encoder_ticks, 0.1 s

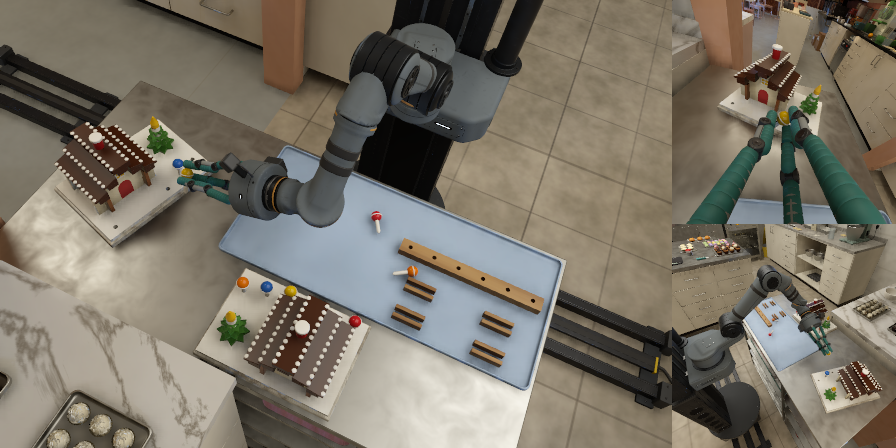R joints -14 21 40 105 -104 82 -117, 571 -279 122, -4 -92 -38, -56 -30 77, 23. Torso joints 654. Base. Camera 1061 177 1008, -50 -16 -85, -43 90 8
1886,2287,2507,3248,866,2978,715,23,654,0,0,2048

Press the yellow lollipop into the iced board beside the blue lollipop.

1896,2284,2532,3260,810,3001,661,13,654,0,0,2048
